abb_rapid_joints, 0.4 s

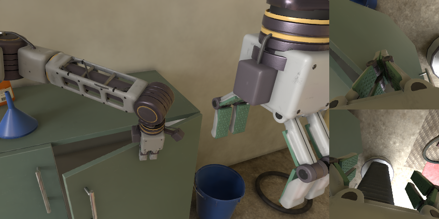R joints 115 19 -90 89 114 -99 72, 507 29 1100, 0 0 -100, 0 -100 0, 112. L joints 83 71 -93 116 66 -94 33, 503 399 819, 7 34 -94, -21 -91 -35, 0. Torso joints 240. Camera 298 -136 1306, 37 78 -50, 91 -41 4
T_ROB_R: MoveAbsJ [114.9,18.5,-89.6,88.6,113.5,-98.6,71.9], vmax, fine, tool0;
T_ROB_R: g_MoveTo 111.9;
T_ROB_L: MoveAbsJ [82.8,71.1,-93.0,116.2,66.4,-94.0,33.3], vmax, fine, tool0;
T_ROB_L: g_MoveTo 0.0;
Set_torso [240.5];

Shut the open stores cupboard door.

T_ROB_R: MoveAbsJ [114.7,18.7,-89.8,89.0,113.3,-98.2,72.1], vmax, fine, tool0;
T_ROB_R: g_MoveTo 112.0;
T_ROB_L: MoveAbsJ [82.7,73.2,-93.8,116.0,65.5,-94.5,34.9], vmax, fine, tool0;
T_ROB_L: g_MoveTo 0.2;
Set_torso [245.2];
